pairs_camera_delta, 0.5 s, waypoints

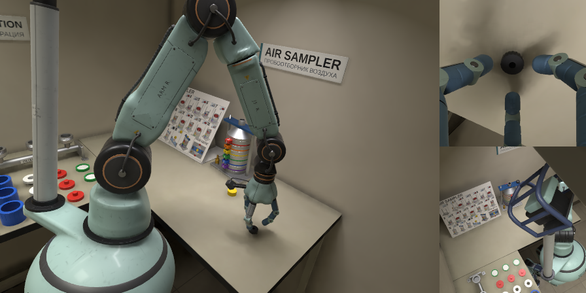R 107 222 800, -10 89 44, 56 -31 77, 45, tips 0 -31 147, 26 15 146, -26 15 147. Base. Camera 586, 10 -89 -43

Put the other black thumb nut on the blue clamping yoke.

position x=+0 y=+30 z=+14 rotation rx=-0.4 ry=+0.3 rz=-0.6 grip=+1 thumb thumb_x=+0 thumb_y=+0 thumb_z=+0 index index_x=+0 index_y=+0 index_z=+0 middle middle_x=+0 middle_y=+0 middle_z=+0 | base forward=+0 left=+0 turn_left=+0.0
